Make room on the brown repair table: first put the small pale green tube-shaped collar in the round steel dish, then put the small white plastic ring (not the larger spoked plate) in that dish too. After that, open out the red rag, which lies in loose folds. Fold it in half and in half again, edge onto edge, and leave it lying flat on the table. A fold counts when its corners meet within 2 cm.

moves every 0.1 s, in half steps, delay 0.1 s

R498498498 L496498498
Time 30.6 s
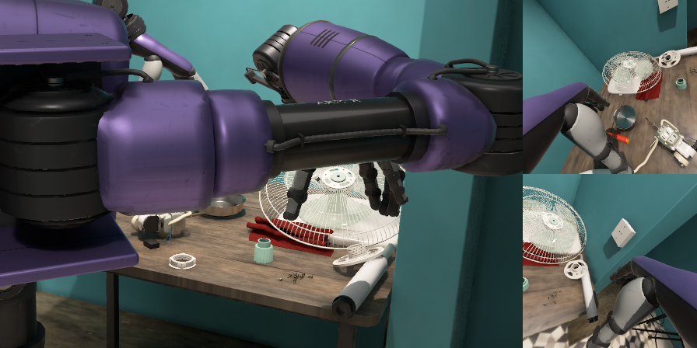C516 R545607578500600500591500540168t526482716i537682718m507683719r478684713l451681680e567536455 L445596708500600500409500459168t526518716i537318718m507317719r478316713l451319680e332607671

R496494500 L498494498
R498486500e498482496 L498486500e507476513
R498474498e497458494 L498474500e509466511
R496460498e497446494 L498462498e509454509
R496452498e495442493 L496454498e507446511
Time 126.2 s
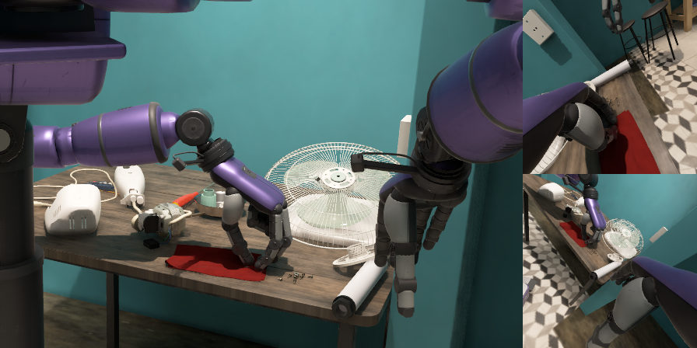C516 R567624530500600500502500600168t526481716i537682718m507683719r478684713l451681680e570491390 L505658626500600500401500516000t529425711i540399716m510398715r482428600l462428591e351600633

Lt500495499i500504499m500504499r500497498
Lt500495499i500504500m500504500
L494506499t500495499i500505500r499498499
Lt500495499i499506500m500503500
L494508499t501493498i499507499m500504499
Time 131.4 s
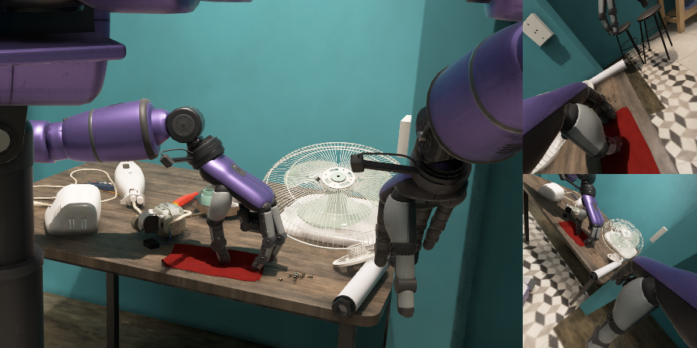C516 R567624530500600500502500600168t526481716i537682718m507683719r478684713l451681680e570491390 L499658627500600499402500519055t526459718i541378719m511378719r483430616l463431604e345597635

hold
Lt500497499m500501500
L496518502500500498500t501490499i500503500m500504499r500499496l500500497
Lt501483497i499507499m500507498r500500495l501499495
Lt501481497i499508499m500508498r500500495
L494516499t502478495i499511498m500510497r500500495l501499496
Li499509498r500499495l501499496
Lt501488497i499509499m500507499r500499495l501499496
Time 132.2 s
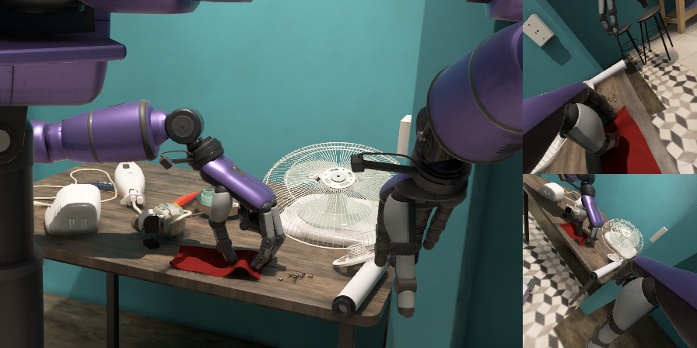C516 R567624530500600500502500600168t526481716i537682718m507683719r478684713l451681680e570491390 L499658627501600499402501519028t527440714i541385718m511387717r483429610l463430599e344597634

Lt500495499m500505500r500499495l501499496
Lt500494499i500506500m500506500r499499495l500499496
Lt500495499i500506499m500505499r499499495l500499496
Lt500493498i500507499m500505499r499499495l500499496
Lt500495499m500504499r500498496l500499497
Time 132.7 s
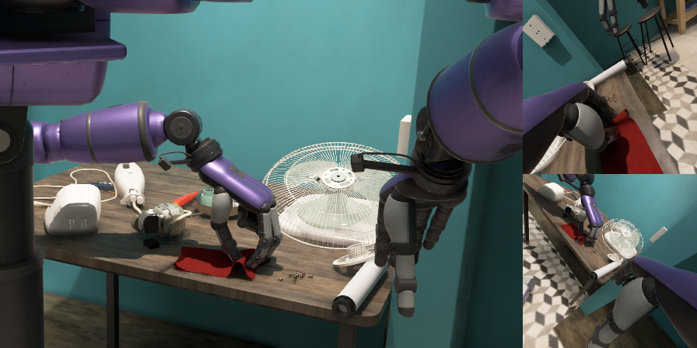C516 R567624530500600500502500600168t526481716i537682718m507683719r478684713l451681680e570491390 L499658627502600499402502519005t528427712i540396716m511397716r483428602l462428592e344597634

Lt500494499i500504500m500504500l500499498
Lt501494499i499505500m500504500r500497498
Lt501493498i499506499m499505499r499497499
Lt501492498i499507499m499506499
Lt501491498
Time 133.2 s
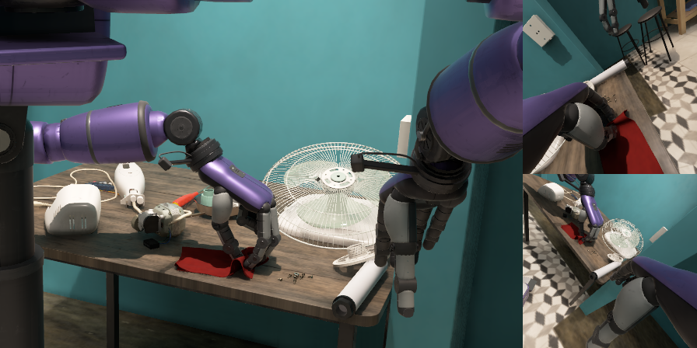C516 R567624530500600500502500600168t526481716i537682718m507683719r478684713l451681680e570491390 L499658627502600499402502519000t528425712i540399717m511401716r483425598l462427589e344597634

Li499507499m500505499
Lt501489497i499508498m500506498
Li499509498m500507498
Lt501488496
Li499510497m500507497
Lt501487495m500508497
hold
Lt501486495
hold
hold
Li498510497
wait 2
L492508499t501489496i499508497m499506497
L492504499t501492498i499507498m499505498
L494494499t500493498i499506498m500504498
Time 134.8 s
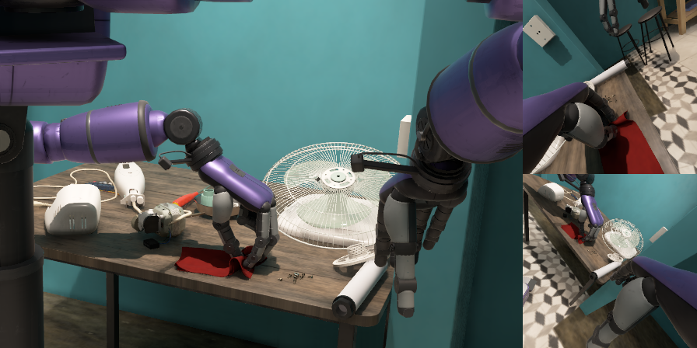C516 R567624530500600500502500600168t526481716i537682718m507683719r478684713l451681680e570491390 L499658627502600499402502519000t528425714i541401718m511403717r482425598l461427589e344597634

L494482499502500500500t500494499i499505499
L492472501501500494500t500495499m500504499
L488468501497500490500
L478466502496502482500
L472468503494502475500i499506498e445486489
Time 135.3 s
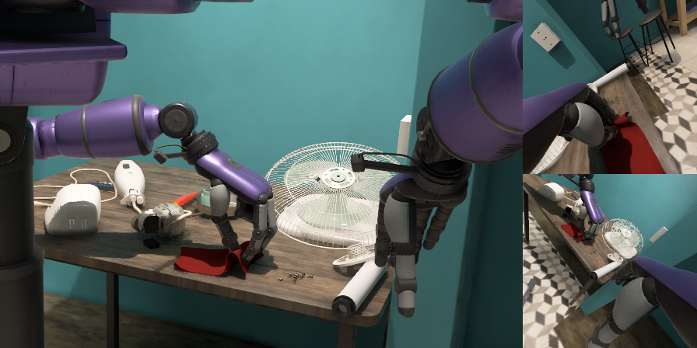C516 R567624530500600500502500600168t526481716i537682718m507683719r478684713l451681680e570491390 L498653627506600499402506519000t528426715i541401719m511403718r482425598l461427589e340595635

L463474504493502471500
L459484504493500469500
L459494506493500469500
L459504506493500471500t500495499
L465510507492500475500i499505499
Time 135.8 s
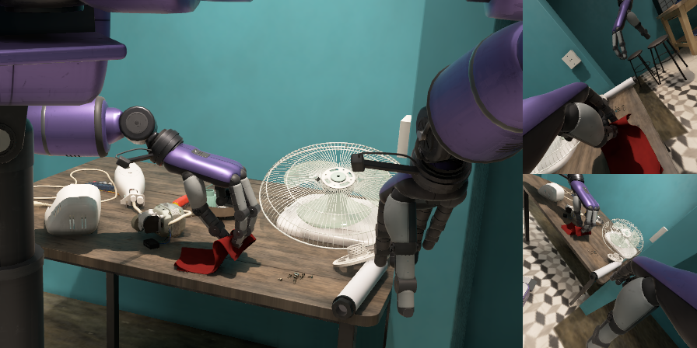C516 R567624530500600500502500600168t526481716i537682718m507683719r478684713l451681680e570491390 L491646628533594494408534520000t527426715i541402719m511404718r482425598l461427589e315586630

L469514505494500479500e481476514
L473518505494500483500i499506498e493500491
L475522506493500485500t500494498m500505498e501532452
L476524504496500483500
L478528502495500485500
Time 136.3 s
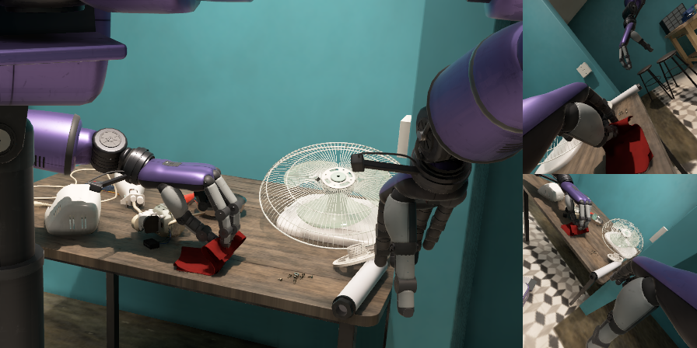C516 R567624530500600500502500600168t526481716i537682718m507683719r478684713l451681680e570491390 L484648629553584489418554518000t527426716i541402719m511404718r482425598l461427589e302580625

L482528502495500487500
L488524501495500491500
L492518499496500496500
L496508500498500498500
Le515502528
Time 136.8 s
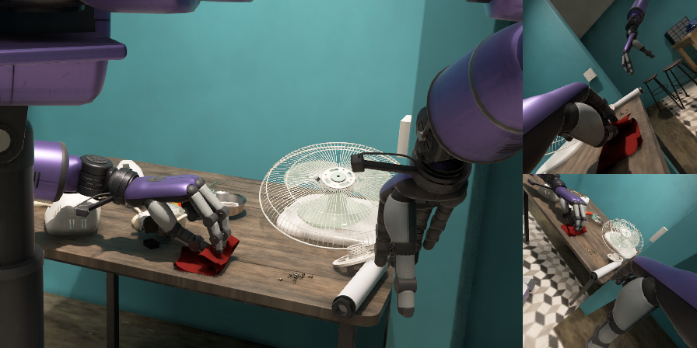C516 R567624530500600500502500600168t526481716i537682718m507683719r478684713l451681680e570491390 L481653630563576486426565517000t527426716i541402719m511404718r482425598l461427589e304592601

hold
hold
L498500498500500502500
hold
hold
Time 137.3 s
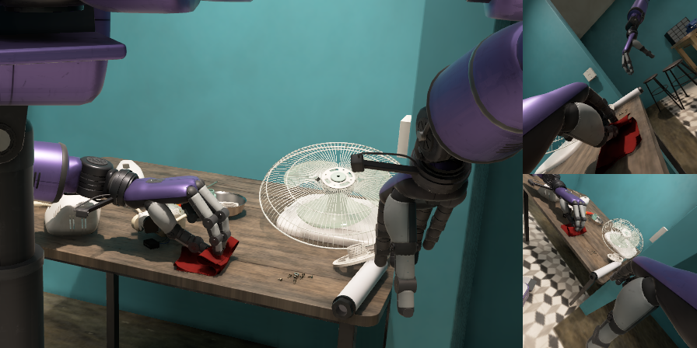C516 R567624530500600500502500600168t526481716i537682718m507683719r478684713l451681680e570491390 L481654630563576486425564516000t527426716i541402719m511404718r482425598l461427589e304591603

hold
hold
hold
L496500498500498500500
L496500498500496500500
L496500496500494498500
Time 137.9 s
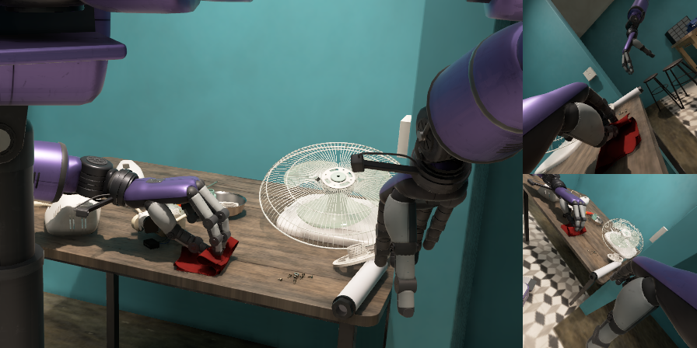C516 R567624530500600500502500600168t526481716i537682718m507683719r478684713l451681680e570491390 L480654630563577487425564516000t527426716i541402719m511404718r482425598l461427589e303591603

L497498494500494498500
L497500494500494500500
L496500496i499505499
L496500498500498500500t500500499i500501499m500500499r500501503l501501503
Lt499511501i500494500m500492500r500504511l501502505
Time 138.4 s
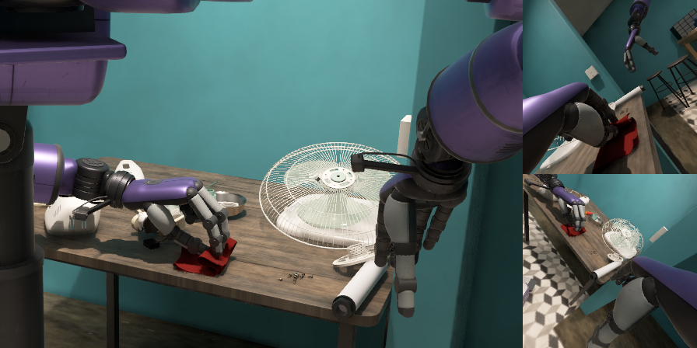C516 R567624530500600500502500600168t526481716i537682718m507683719r478684713l451681680e570491390 L480654629563577490424564512000t527427716i541402719m511404718r482425598l461427589e302591599

Lt499518502i500488500m500486501r500503509l502504512
Lt499519502i500488501m500487502r500503513l501502507
Lt500511501
Lr500502505l500500503
Lr500500502l501502505
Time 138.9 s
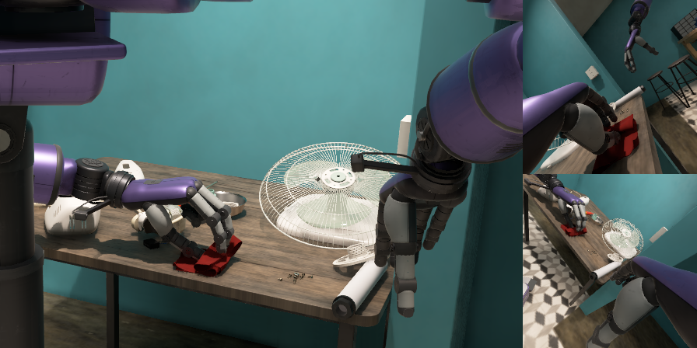C516 R567624530500600500502500600168t526481716i537682718m507683719r478684713l451681680e570491390 L480654629563577490424564512029t526445717i541390719m511390719r483430614l462430599e302591598

Lt500502501l501501504
L496498498t500502501l501500502
Lt500503501
L496496500
hold
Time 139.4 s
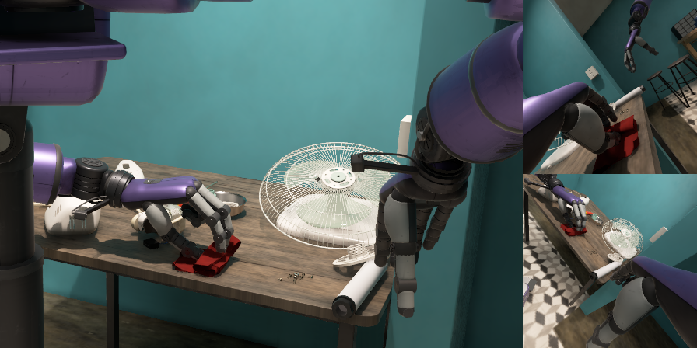C516 R567624530500600500502500600168t526481716i537682718m507683719r478684713l451681680e570491390 L480654629563577490424564512030t526446718i541390719m511390719r483430615l463431604e301590598

hold
L498498498
hold
L498498500
L494498499t500499500
L490496501
L482494502
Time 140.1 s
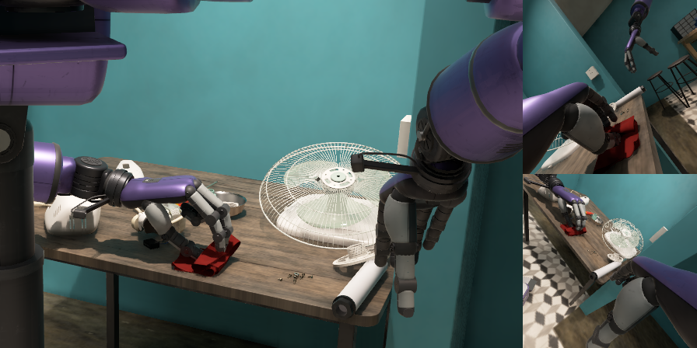C516 R567624530500600500502500600168t526481716i537682718m507683719r478684713l451681680e570491390 L479653629563577490424564512031t526447718i541390719m511390719r483430615l463431604e301590598

L476492502
L474488503502500502500
L476482504501500508500
L482470502502500516500e483452595
L482464500504502522500e487440615
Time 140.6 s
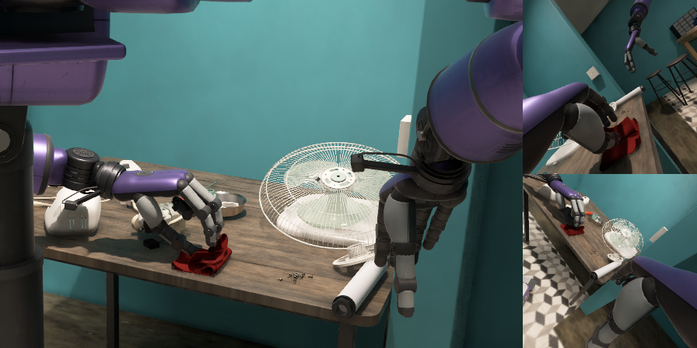C516 R567624530500600500502500600168t526481716i537682718m507683719r478684713l451681680e570491390 L473650630560580491421561512030t526446718i541390719m511390719r483430615l463431604e296585600

L486458501504502520500e497446608
L486460501504502518500e509470577
L488468499502502516500e518496544
L492476501503500512500e524508526
L496486502e524510520
